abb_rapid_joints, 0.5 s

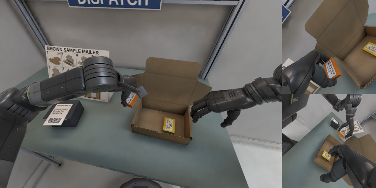R joints 64 83 -42 132 116 -73 -26, 297 -238 160, 0 0 -100, 26 97 0, 76, tips 15 1 125, 21 92 126, 4 92 126, -13 93 122, -27 94 107. L joints 81 31 -65 125 54 -95 56, 423 41 148, 9 5 -99, -90 44 -6, 68, tips 15 -9 124, 20 -93 128, 4 -90 125, -12 -90 122, -28 -92 108. Torso joints 280. Base. Head -1 42. Camera 100 -2 493, 71 -1 -71, -1 -100 0
T_ROB_R: MoveAbsJ [64.0,82.6,-42.0,131.7,116.3,-73.3,-26.2], vmax, fine, tool0;
T_ROB_R: g_MoveTo 76.5;
T_ROB_R: Set_thumb [15.3,0.9,124.6];
T_ROB_R: Set_index [20.8,92.4,125.5];
T_ROB_R: Set_middle [4.3,92.3,125.8];
T_ROB_R: Set_ring [-12.6,92.9,121.7];
T_ROB_R: Set_little [-27.5,94.1,107.4];
T_ROB_L: MoveAbsJ [81.1,30.7,-65.1,125.2,53.9,-95.1,55.9], vmax, fine, tool0;
T_ROB_L: g_MoveTo 67.9;
T_ROB_L: Set_thumb [15.0,-8.7,124.4];
T_ROB_L: Set_index [20.2,-93.0,127.6];
T_ROB_L: Set_middle [4.3,-90.2,125.3];
T_ROB_L: Set_ring [-12.1,-90.1,122.0];
T_ROB_L: Set_little [-27.9,-91.6,107.8];
Set_torso [280.0];
Set_base [0.0,0.0,0.0];
Set_head [-0.8,42.1];

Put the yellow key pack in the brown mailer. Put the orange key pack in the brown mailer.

T_ROB_R: MoveAbsJ [64.2,82.4,-41.9,131.8,116.2,-73.5,-25.8], vmax, fine, tool0;
T_ROB_R: Set_index [20.8,92.6,125.5];
T_ROB_R: Set_middle [4.3,92.5,125.8];
T_ROB_R: Set_ring [-12.5,92.4,121.7];
T_ROB_L: MoveAbsJ [79.4,12.9,-77.6,119.2,44.4,-100.6,68.6], vmax, fine, tool0;
T_ROB_L: g_MoveTo 52.9;
T_ROB_L: Set_thumb [15.4,-30.7,122.2];
T_ROB_L: Set_index [20.2,-91.9,127.6];
T_ROB_L: Set_middle [4.0,-79.2,124.2];
T_ROB_L: Set_ring [-12.2,-87.4,122.1];
T_ROB_L: Set_little [-28.0,-91.6,107.8];
Set_base [0.1,0.0,0.0];
Set_head [-0.9,42.1];
